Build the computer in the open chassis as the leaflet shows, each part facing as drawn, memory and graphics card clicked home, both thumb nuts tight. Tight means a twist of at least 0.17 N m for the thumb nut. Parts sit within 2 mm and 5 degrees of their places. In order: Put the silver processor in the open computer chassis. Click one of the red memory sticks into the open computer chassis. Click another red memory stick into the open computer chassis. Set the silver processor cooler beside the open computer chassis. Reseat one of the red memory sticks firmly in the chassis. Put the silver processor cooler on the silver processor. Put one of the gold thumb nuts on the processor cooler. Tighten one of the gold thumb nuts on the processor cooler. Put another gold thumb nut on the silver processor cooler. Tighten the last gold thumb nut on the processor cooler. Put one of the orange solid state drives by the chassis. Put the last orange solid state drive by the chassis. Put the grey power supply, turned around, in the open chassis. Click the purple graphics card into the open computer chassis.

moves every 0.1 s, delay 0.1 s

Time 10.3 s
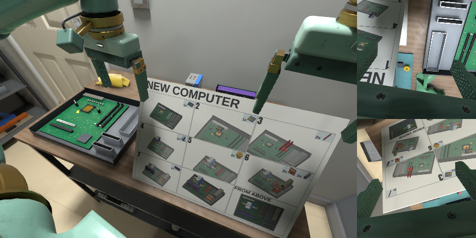C545 R544539293499600500412499548110e598491244 L466551330500600500413500549110e398517320 E529545

hold
R500497499 L500497499
R499492499e498493498 L499492499e499491498
R499485498e497485496 L499485498e498483495
R499478497501500500500e496479494 L499478498501500500500e499476494
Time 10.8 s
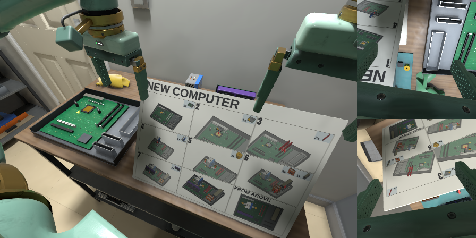C545 R545538294499600500412499548110e597490244 L467550331500600500413500549110e398516320 E529545

R499474498e494476493 L500474498e500473494
R500473500e493476494 L500473499e500473494
R500476500e494478495 L500476500e500476495
R500480499e496480496 L500479500e499479496
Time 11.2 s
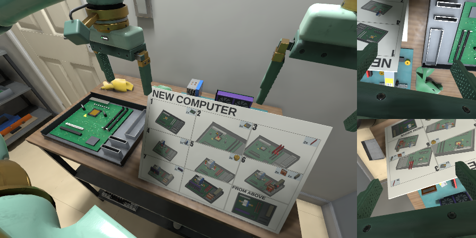C545 R546536297499600501412499548110e597490245 L468548334500600500413500549110e400516322 E529545

R500481499e496480496 L500480499e499478496
R500479500e495479496 L500479499e499477495
R500480500e495480497 L500480500e499478495
R500480500e496480497 L500480500e499478496
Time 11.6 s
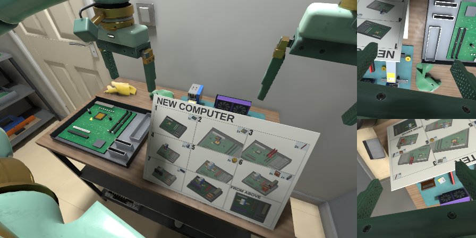C545 R548536300499600501412499548110e597490247 L470549337500600500413500549110e402515324 E529545

R500479500e496478497 L500479500e499477496
R500477500e495476496 L500477500e500474496
R500477500e495477496 L500477500e500474496
R500479500e496479497 L500478500e500476496
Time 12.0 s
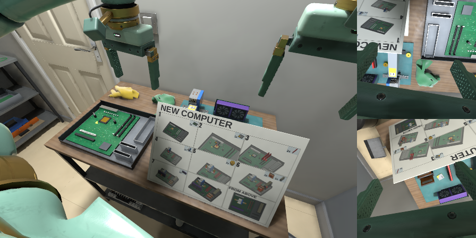C545 R550537303499600501412499548110e597491248 L472549340500600500413500549110e404514325 E529545

R501481500e496480498 L500481500e500478496
R501485500e498482499 L500485500e499480497
R500492500e499489500 L500492500e500486498
R500498500499500500500
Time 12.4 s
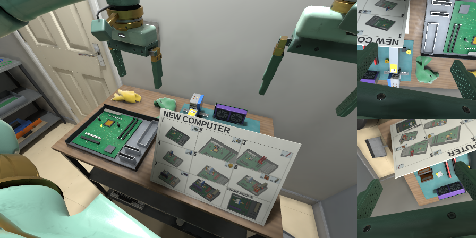C545 R551539306499600501412499548110e597491250 L473551343500600500413500549110e405514326 E529545

hold
R500498500500500500500
hold
hold
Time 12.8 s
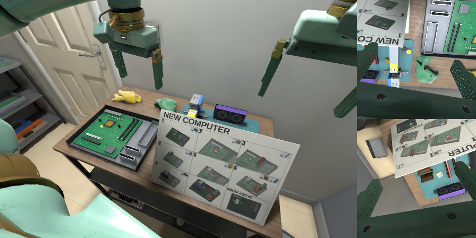C545 R552539306499600500412499548110e597491250 L473551343500600500413500549110e405512326 E529545

L500499499 E496509
R500500500 L500500500499500500500 E484532
E469562
E458583
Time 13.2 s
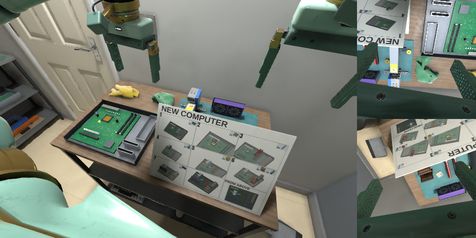C549 R549538309499600500411499545110e596490254 L470550343500600499411500546110e402511324 E527549

L500499499 E457584
E469562
hold
hold
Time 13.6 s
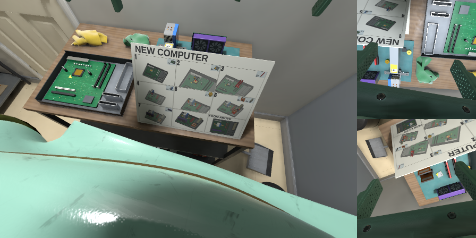C567 R537534322499600500405499531110e592486276 L453546344500600499405500532110e389507314 E518567

hold
hold
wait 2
L494501499500504500500
L486503498500508500500
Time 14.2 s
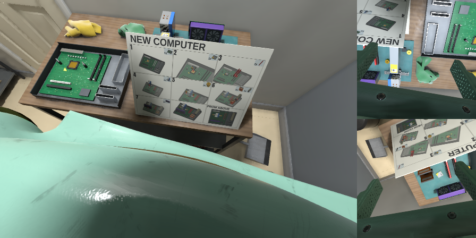C568 R536534323499600500404499529110e591485278 L452546344500600499405500530110e388507313 E517569

L477505497501512500500
L471506496501516500500
L467507496500518500500
L468507497500518500500
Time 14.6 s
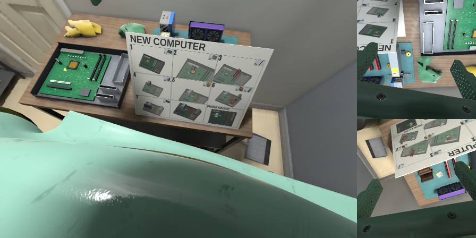C568 R536534323499600500404499529110e591485278 L443548343500600500411500546110e382512308 E517569

L468508497500518501500
L469508497500518501500
L469508497500517501500
L468509496500517501500
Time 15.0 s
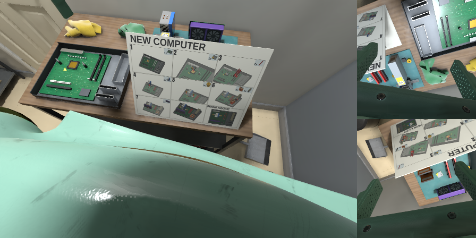C568 R536534323499600500404499529110e591485278 L428552341500600500429500570110e374521298 E517569

L469511495500518501500
L472512493500518500500
L474512491500518500500
L476513489500518500500
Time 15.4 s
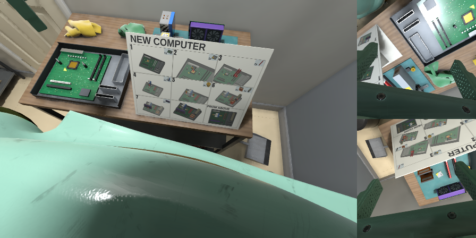C568 R536534323499600500404499529110e591485278 L416556340500600500446500584110e370526291 E517569

L479515487500518501500
L481517486500518501500
L482517486500517501500
L481518486500517500500
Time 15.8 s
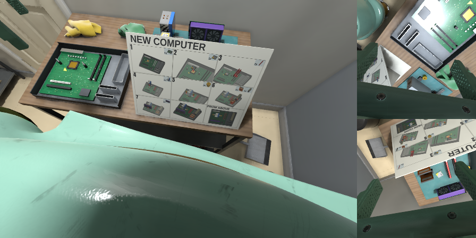C568 R536534323499600500404499529110e592485278 L407562335500600501470499595110e366532281 E517569

L480518485500518500500
L480517485500518500500e496512472
L481517485500518501500e497508473
L481517484500518501500e499508474
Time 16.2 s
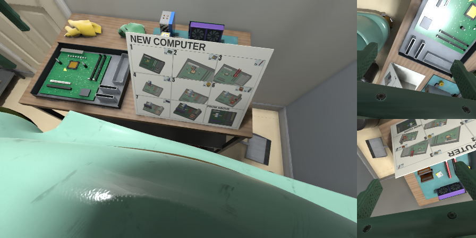C568 R536534323499600500404499529110e592486278 L398570329500600501496499600110e364538270 E517569

L481517484500518500500
L481516485500517500500
L483514488500514500500
L488510491500510501500e501503485
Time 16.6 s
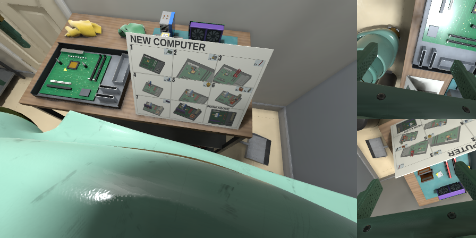C568 R536534323499600500404499529110e592486278 L389578322500600501524499597110e364545258 E517569

L494505496500505501500e500498492
hold
hold
L500500499500500500500
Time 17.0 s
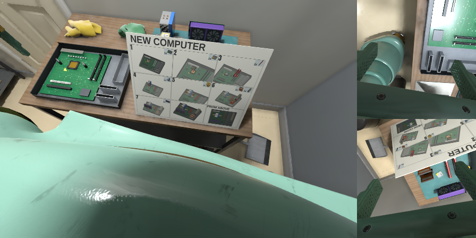C568 R536534323499600500404499529110e591486278 L387580321499600501530499595110e364544256 E517569

hold
E501499
L500499500 E515492
E541479
E575462
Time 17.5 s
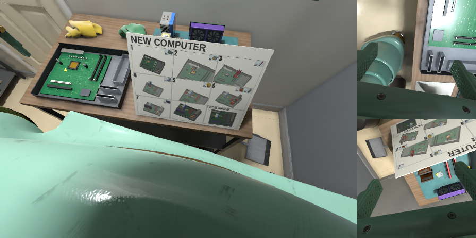C568 R537534323499600500405499530110e592486277 L388580322499600501532499595110e364544257 E518568

E608446
E633433
E648426
E652424
